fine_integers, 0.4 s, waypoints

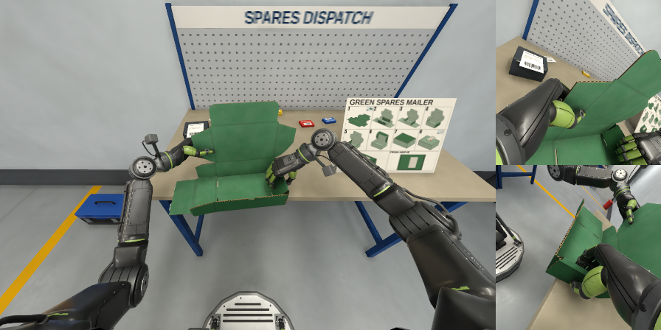R 482 -118 43, 0 4 -100, -7 100 4, 27, tips 15 29 123, 21 70 125, 4 72 124, -12 72 122, -28 69 109. L 570 136 141, 16 -95 -29, -99 -15 -3, 0, tips 16 -39 123, 21 -50 125, 5 -50 125, -12 -50 121, -28 -48 108. Base. Head 0 45. Camera 101 1 532, 71 0 -71, 0 -100 0
48224,-11807,4263,-1100,31368,620,2697,1464,2897,12289,2082,7015,12487,379,7173,12446,-1224,7160,12153,-2766,6892,10881,56997,13635,14101,15432,-13476,11768,0,1574,-3882,12339,2094,-5035,12548,496,-5036,12483,-1245,-4992,12123,-2797,-4810,10847,0,0,0,-5,7868

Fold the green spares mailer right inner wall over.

49424,-12608,3463,-1017,31442,380,1076,1714,4490,11796,2027,5829,12184,386,6316,12288,-1224,6740,12075,-2759,6876,10879,57097,13680,13508,15530,-13431,11590,34,1796,-7724,10024,1816,-2179,10865,498,-4223,12063,-1159,-4686,11986,-2643,-4560,10727,41,-24,1,-15,7870
